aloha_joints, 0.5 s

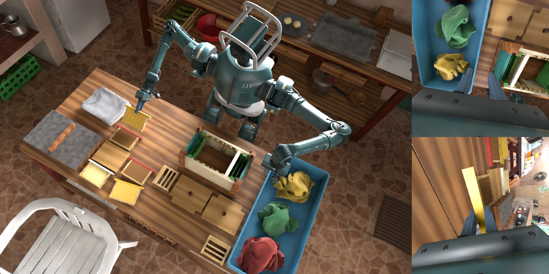R joints 103 125 -135 126 -143 17 -61, 329 -466 101, 79 0 -61, 61 0 79, 17. L joints 123 69 -109 110 -75 98 39, 402 334 303, 0 0 -100, -1 -100 0, 36. Torso joints 427. Base. Camera 1020 252 1548, -45 -18 -88, -47 88 6
[2.142, 1.198, -1.896, 1.915, -1.308, 1.706, 0.689, 0.32, 1.793, 2.181, -2.352, 2.192, -2.489, 0.302, -1.056, 0.16, 0.427, 0.000, 0.000, 0.000]

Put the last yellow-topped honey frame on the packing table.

[2.142, 1.198, -1.896, 1.915, -1.309, 1.706, 0.689, 0.32, 1.941, 2.179, -2.510, 2.123, -2.572, 0.300, -1.036, 0.00, 0.427, 0.000, 0.000, 0.000]
